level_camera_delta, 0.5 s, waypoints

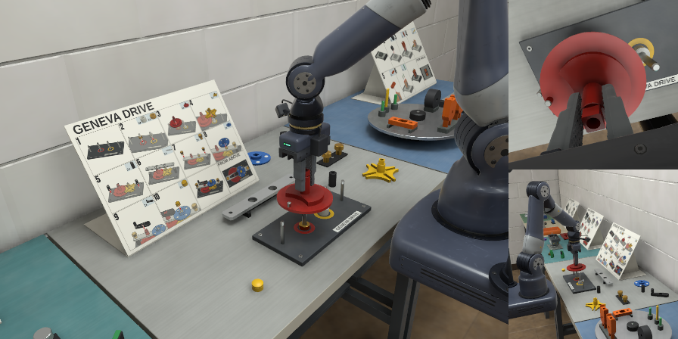R 88 428 762, 0 100 0, 69 0 73, 22. Base. Camera 1406, -2 46 89, 100 4 0

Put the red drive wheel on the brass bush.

R500506500500500500480 B500500500
